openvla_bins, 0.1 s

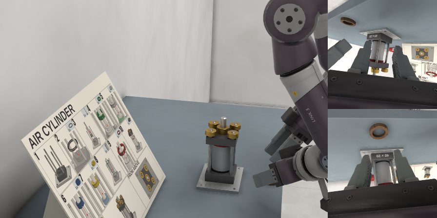R 266 110 1313, -61 75 24, 4 34 -94, 45. L 227 149 1188, -44 30 85, -85 18 -50, 42. Base. Camera 633, 1 -94 -35

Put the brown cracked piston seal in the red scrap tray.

128 130 129 128 127 129 122 128 128 128 128 128 128 114 128 128 128
